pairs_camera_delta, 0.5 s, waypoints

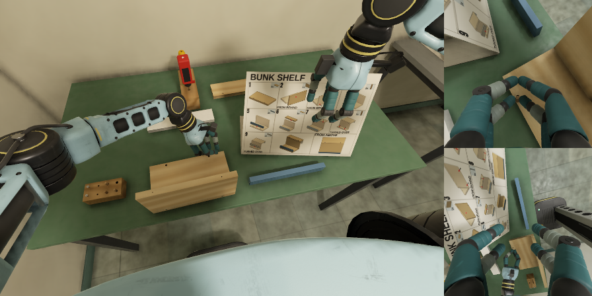R 226 -93 444, 0 51 86, -3 86 -51, 43, tips 19 -30 131, 19 29 132, -19 30 131, -19 -30 131. L -37 5 689, 47 55 68, -29 83 -48, 0, tips 19 7 131, 19 -7 130, -19 -11 131, -19 9 131. Base. Head -12 59. Camera 671, 0 -51 -86

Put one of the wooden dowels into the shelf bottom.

R: position x=-1 y=+0 z=+0 rotation rx=+0.0 ry=+0.0 rz=+0.3 grip=-1 thumb thumb_x=+0 thumb_y=+0 thumb_z=+1 index index_x=+0 index_y=-1 index_z=+0 middle middle_x=+0 middle_y=-1 middle_z=+0 ring ring_x=+0 ring_y=+0 ring_z=+0 | L: position x=+0 y=+3 z=+7 rotation rx=+0.6 ry=-0.1 rz=-0.4 thumb thumb_x=+0 thumb_y=-1 thumb_z=+0 index index_x=+0 index_y=+2 index_z=-1 middle middle_x=+0 middle_y=+3 middle_z=-1 ring ring_x=+0 ring_y=-2 ring_z=-1 | base forward=+0 left=+0 turn_left=+0.0
